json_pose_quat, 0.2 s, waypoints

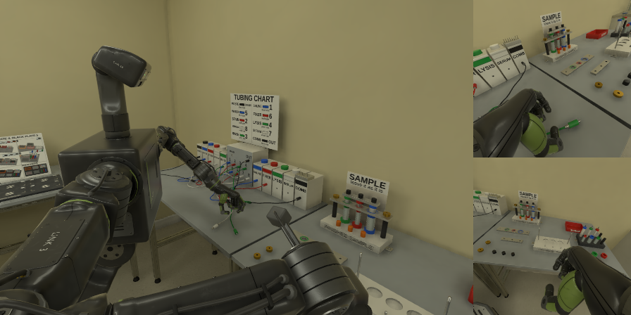R 426 -373 1068, -11 42 -90, 97 26 0, 17, tips 17 24 107, 17 69 107, 6 43 74, -10 40 66, -21 39 60. L 356 247 908, 6 -43 -90, -99 -15 0, 17, tips 17 -25 106, 17 -70 107, 7 -44 74, -10 -40 66, -21 -39 59. Base. Camera 236 -713 1445, 14 95 -28, 99 -15 -1
{"right": {"position": [0.426, -0.373, 1.068], "rotation": [0.177, -0.593, -0.774, -0.138], "gripper": 0.017, "thumb": [0.017, 0.024, 0.107], "index": [0.017, 0.069, 0.107], "middle": [0.006, 0.043, 0.074], "ring": [-0.010, 0.040, 0.066], "little": [-0.021, 0.039, 0.060]}, "left": {"position": [0.356, 0.247, 0.908], "rotation": [0.147, 0.738, -0.636, 0.168], "gripper": 0.017, "thumb": [0.017, -0.025, 0.106], "index": [0.017, -0.070, 0.107], "middle": [0.007, -0.044, 0.074], "ring": [-0.010, -0.040, 0.066], "little": [-0.021, -0.039, 0.059]}, "base": [0.000, 0.000, 0.000]}

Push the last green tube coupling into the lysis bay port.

{"right": {"index": [0.016, 0.069, 0.107], "middle": [0.006, 0.044, 0.073], "little": [-0.021, 0.039, 0.059]}, "left": {"position": [0.355, 0.232, 0.893], "rotation": [0.148, 0.732, -0.643, 0.171], "thumb": [0.017, -0.024, 0.107], "index": [0.017, -0.070, 0.108], "middle": [0.007, -0.044, 0.073], "little": [-0.021, -0.039, 0.060]}}
